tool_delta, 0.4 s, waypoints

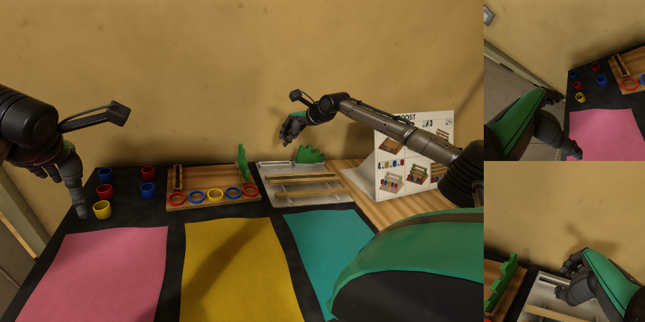R 180 343 657, -31 95 3, -5 -5 100, 28, tips 15 25 124, 21 68 125, 4 69 125, -12 69 122, -28 70 109. L -281 294 294, 0 100 0, 61 0 -79, 96, tips 15 12 123, 21 -106 124, 4 -106 125, -13 -107 122, -28 -104 102. Base. Head -38 28. Camera 1301, 5 56 83, 100 -9 0

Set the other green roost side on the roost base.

R491501497504501489501t500499500m500499500r500500500l500500500 L500500500 B500500500
